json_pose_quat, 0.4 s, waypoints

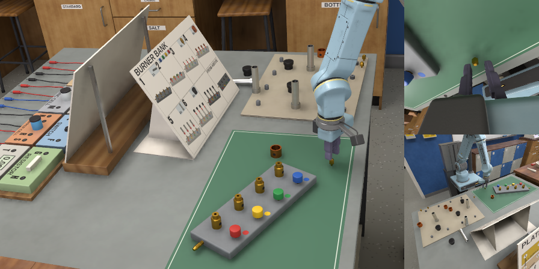R 388 108 40, 0 0 -100, -46 -89 0, 22. Base. Camera 261 1320 860, 31 -80 -52, -95 -30 -11
{"arm": {"position": [0.388, 0.108, 0.040], "rotation": [0.002, -0.972, 0.236, -0.001], "gripper": 0.022}, "base": [0.000, 0.000, 0.000]}

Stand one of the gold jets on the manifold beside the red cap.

{"arm": {"position": [0.388, 0.107, 0.024], "rotation": [0.002, -0.972, 0.233, -0.001]}}
